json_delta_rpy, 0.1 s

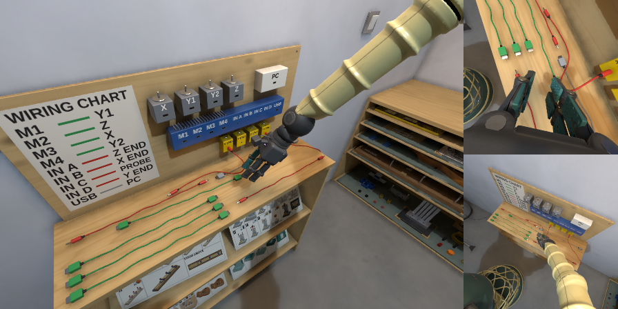R 663 -237 894, 30 41 -86, 81 -59 0, 32. Camera 278 96 1387, 64 -42 -64, -55 -84 1

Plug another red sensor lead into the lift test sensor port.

{"arm": {"position": {"x": -3.1, "y": 3.1, "z": -3.2}, "rotation": {"roll": 2.6, "pitch": -1.0, "yaw": 2.3}}}
